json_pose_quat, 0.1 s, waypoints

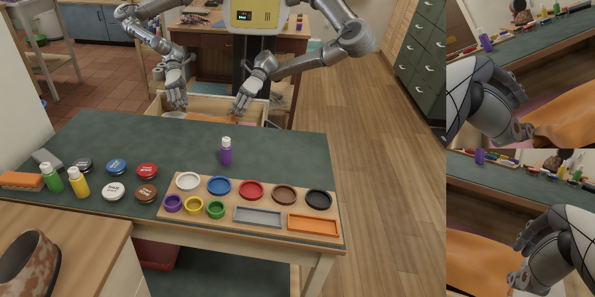R 485 -255 765, 22 35 -91, 97 -11 19, 31, tips 15 27 134, 25 75 135, 7 75 135, -12 75 131. L 512 -31 771, 24 -36 -90, -95 11 -30, 31, tips 15 -27 134, 25 -74 135, 6 -74 135, -11 -75 131. Base. Camera 1506 62 1376, -77 -11 -63, -15 99 0
{"right": {"position": [0.485, -0.255, 0.765], "rotation": [0.056, -0.716, -0.664, -0.206], "gripper": 0.031, "thumb": [0.015, 0.027, 0.134], "index": [0.025, 0.075, 0.135], "middle": [0.007, 0.075, 0.135], "ring": [-0.012, 0.075, 0.131]}, "left": {"position": [0.512, -0.031, 0.771], "rotation": [0.024, 0.630, -0.745, 0.220], "gripper": 0.031, "thumb": [0.015, -0.027, 0.134], "index": [0.025, -0.074, 0.135], "middle": [0.006, -0.074, 0.135], "ring": [-0.011, -0.075, 0.131]}, "base": [0.000, 0.000, 0.000]}

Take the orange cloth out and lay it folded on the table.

{"right": {"position": [0.483, -0.258, 0.774], "rotation": [0.055, -0.716, -0.665, -0.207], "index": [0.025, 0.074, 0.135], "middle": [0.006, 0.074, 0.135]}, "left": {"position": [0.510, -0.027, 0.780], "rotation": [0.031, 0.632, -0.744, 0.216], "thumb": [0.014, -0.027, 0.134], "index": [0.025, -0.075, 0.135], "middle": [0.006, -0.075, 0.135], "ring": [-0.011, -0.076, 0.131]}, "base": [0.000, 0.001, 0.000]}
